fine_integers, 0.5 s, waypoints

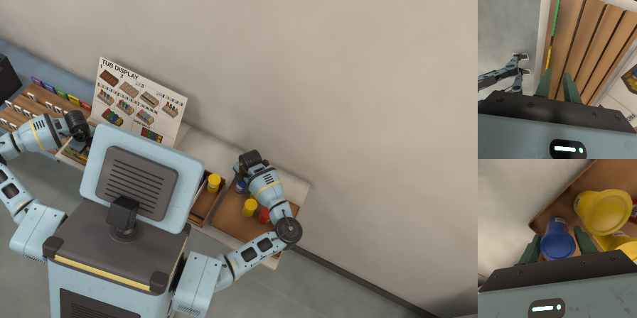R 543 -286 912, 0 -1 -100, -59 -81 1, 62. L 452 364 939, 1 0 -100, 99 -16 1, 24. Base. Camera -170 -263 2335, 50 2 -86, 28 -95 14
54320,-28611,91194,29803,-9715,-5,6175,45198,36376,93890,23917,20339,91,2408,0,0,0

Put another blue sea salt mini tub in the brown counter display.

54215,-28582,92881,29809,-9722,90,4658,45204,36352,93904,23919,20343,90,2408,-8,-3,2
